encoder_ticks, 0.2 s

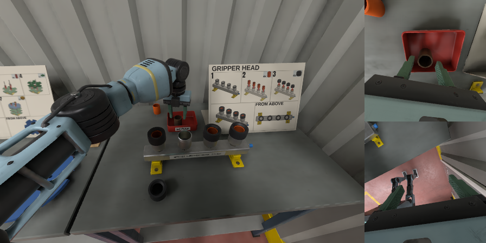R joints 35 116 25 116 -52 104 -145, 331 -397 310, 0 0 -100, 0 -100 0, 110. L joints 119 2 -86 37 87 -92 32, 672 87 67, 0 0 -100, -5 -100 0, 52. Torso joints 384. Base. Head 7 41. Camera 206 10 444, 75 9 -66, 12 -99 0
2451,3369,2329,3363,1461,3232,396,110,3396,2076,1065,2468,3040,1000,2408,52,384,0,0,2048,2126,2518

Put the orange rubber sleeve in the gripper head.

2454,3375,2334,3358,1466,3237,395,110,3422,2102,1074,2494,3029,996,2407,58,380,0,0,2048,2125,2520
